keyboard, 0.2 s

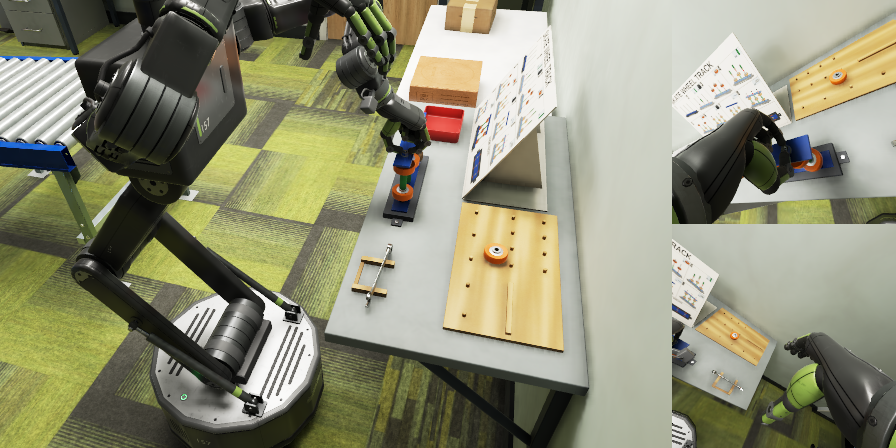R 3 317 708, 0 100 0, 96 0 -27, 96, tips 15 -12 123, 21 106 124, 4 106 125, -13 107 122, -28 104 102. L 129 654 953, 0 100 0, -100 0 -1, 2, tips 17 -34 106, 19 -58 107, 6 -45 63, -10 -42 56, -22 -42 51. Base. Camera 1599, -2 67 75, 100 3 0

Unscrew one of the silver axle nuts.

R> s1 L> a1 s1 q24 x2
